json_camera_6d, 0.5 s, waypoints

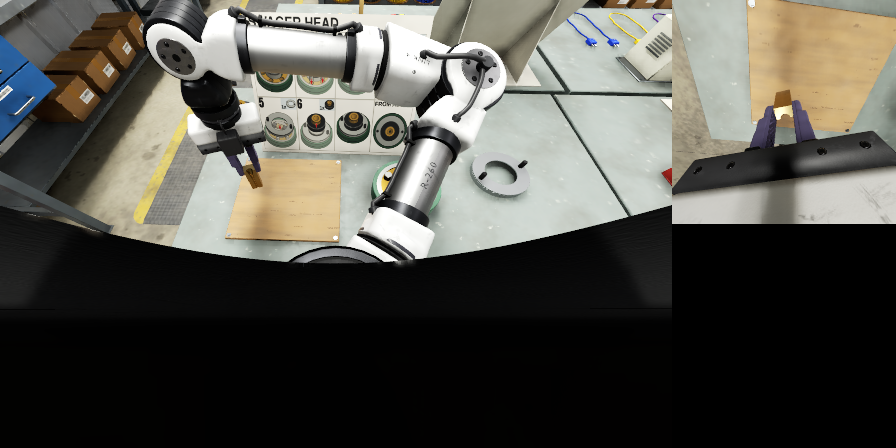R -184 -120 471, 0 45 89, 95 -27 14, 23. Base. Head 0 63. Camera 483, 0 -45 -89
{"arm": {"position": [-0.184, -0.120, 0.471], "rotation": [-0.302, -0.850, 0.431, 0.953, -0.270, 0.136], "gripper": 0.023}, "base": [0.000, 0.000, 0.000], "head": [-0.001, 1.099]}

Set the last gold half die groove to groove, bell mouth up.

{"arm": {"position": [-0.068, -0.129, 0.464], "rotation": [0.295, -0.851, 0.435, 0.956, 0.262, -0.134], "gripper": 0.000}, "base": [0.000, 0.000, 0.000], "head": [-0.001, 1.099]}
